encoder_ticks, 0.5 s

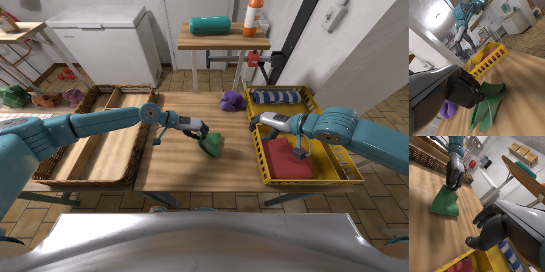R joints 36 69 -48 132 50 -45 22, 414 -203 153, 13 11 -98, 76 63 18, 35, tips 15 22 124, 21 72 125, 4 72 125. L joints 68 39 -88 98 104 -30 -48, 431 18 97, 3 -32 -95, -9 94 -32, 3, tips 16 -41 122, 21 -58 125, 4 -59 125. Torso joints 339. Base. Head 0 57. Camera 127 0 581, 54 0 -84, 0 -100 0
2455,2836,1500,3546,2616,1535,2298,35,15,22,124,21,72,125,4,72,125,2818,2486,1043,3166,3236,1708,1500,3,16,-41,122,21,-58,125,4,-59,125,339,0,0,2048,2049,2700

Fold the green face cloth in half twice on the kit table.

2455,2837,1500,3547,2617,1535,2299,34,15,23,124,21,72,125,4,71,125,2967,2449,985,3213,3162,1663,1708,0,17,-53,118,20,-47,121,5,-52,122,339,0,0,2048,2049,2700
